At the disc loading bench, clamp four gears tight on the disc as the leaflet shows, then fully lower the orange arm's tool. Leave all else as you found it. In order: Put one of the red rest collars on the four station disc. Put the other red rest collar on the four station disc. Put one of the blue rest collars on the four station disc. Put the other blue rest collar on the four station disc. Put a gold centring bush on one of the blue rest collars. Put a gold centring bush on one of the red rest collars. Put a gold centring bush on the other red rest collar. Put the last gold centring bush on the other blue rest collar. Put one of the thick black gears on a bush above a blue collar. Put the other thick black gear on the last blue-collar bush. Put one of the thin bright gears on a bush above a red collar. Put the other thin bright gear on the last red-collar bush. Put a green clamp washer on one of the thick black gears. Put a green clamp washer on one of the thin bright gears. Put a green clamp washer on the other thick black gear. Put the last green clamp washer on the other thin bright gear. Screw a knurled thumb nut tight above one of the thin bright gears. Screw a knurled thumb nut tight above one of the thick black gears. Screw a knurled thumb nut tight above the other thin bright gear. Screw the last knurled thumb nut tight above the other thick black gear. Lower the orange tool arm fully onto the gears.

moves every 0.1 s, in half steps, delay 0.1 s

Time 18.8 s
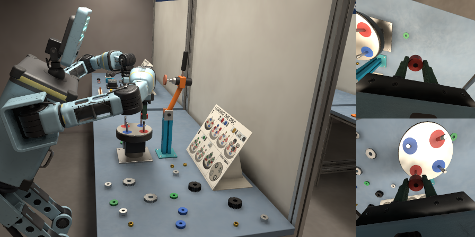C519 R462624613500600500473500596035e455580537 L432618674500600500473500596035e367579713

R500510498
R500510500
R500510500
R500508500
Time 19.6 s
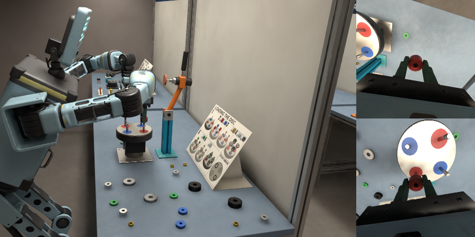C519 R462628613500600500473500596035e455583537 L432618674500600500473500596035e367579713

R500504500
R500508500
R500510500
R500510500
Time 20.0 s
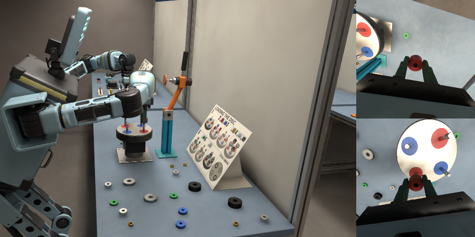C519 R462629613500600500473500596035e455583536 L432618674500600500473500596035e367579713

R500510500
R500510500
R500510500
R500510500
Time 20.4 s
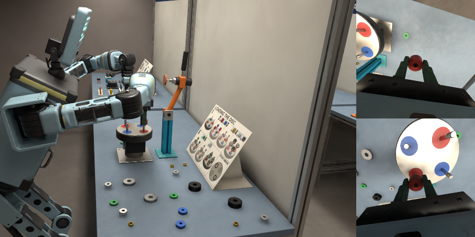C519 R462631613500600500473500596035e456584536 L432618674500600500473500596035e367579713

R500510498
R500510498
R500510500
R500510500
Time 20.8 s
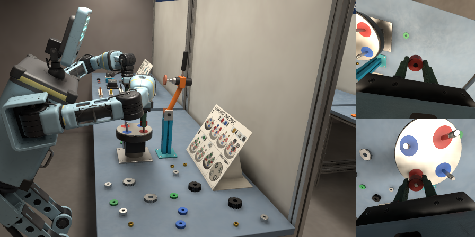C519 R462633613500600500473500596035e456586536 L432618674500600500473500596035e367579713

R500510500
R500512500
R500512500
R500512498
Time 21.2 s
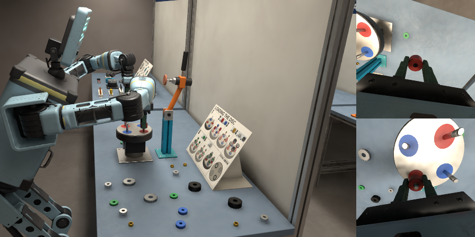C519 R462636613500600500473500596035e456587536 L432618674500600500473500596035e367579713

R500510498
R500510498
R500508498
R500510500
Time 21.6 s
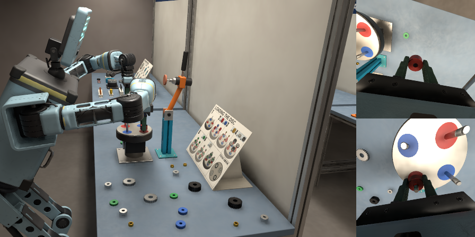C519 R462638613500600500473500596035e456588536 L432618674500600500473500596035e367579713

R500510500
R500508500
hold
R500502498
